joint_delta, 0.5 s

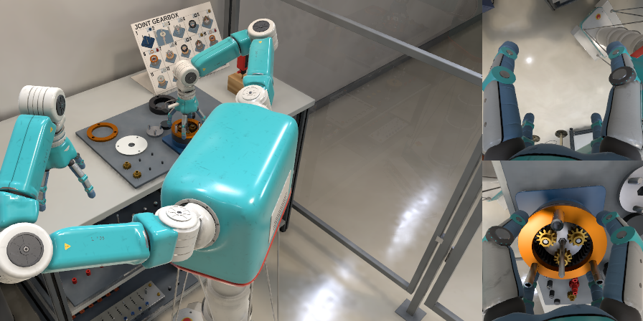R joints 81 100 -88 134 -85 71 -55, 316 -382 938, -1 1 -100, 24 -97 -1, 107, tips 0 -61 124, 60 0 124, 0 60 124, -60 0 124. L joints 98 76 -46 115 -54 115 -16, 322 270 1205, 0 0 -100, 0 -100 0, 126, tips 0 73 123, 73 0 123, 0 -73 123, -73 0 123. Torso joints 430. Base. Camera -266 888 1947, 21 -74 -64, -94 -33 6

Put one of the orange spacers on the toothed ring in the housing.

R498500499502497498502488t500503500i493499501m500494501r506498501 B500500500
